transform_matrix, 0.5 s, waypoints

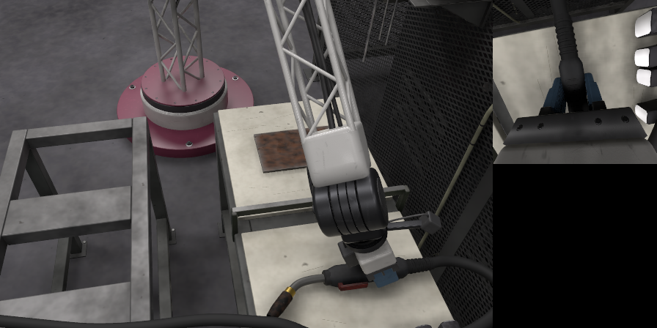R 574 1009 37, -20 38 -90, 71 69 13, 33. Camera 1040 1058 736, -55 -40 -73, -58 81 0
matrix: -0.672 0.713 -0.198 0.574 0.619 0.688 0.378 1.009 0.406 0.132 -0.904 0.037; gripper: 0.033

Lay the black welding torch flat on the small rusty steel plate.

matrix: -0.610 0.772 -0.179 0.502 0.681 0.626 0.380 0.945 0.405 0.110 -0.908 0.151; gripper: 0.000
